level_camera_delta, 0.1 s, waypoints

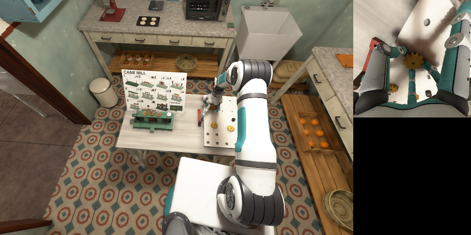R 256 911 609, 0 100 0, 93 0 -37, 53, tips 0 -34 147, 109 -36 132, 20 27 147, -21 29 146, -112 -37 129. Base. Camera 926, 0 87 50, 100 0 0

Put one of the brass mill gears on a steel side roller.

R499501500500500500494t500505500i503499497m499500500r502497500l500501501 B500501500
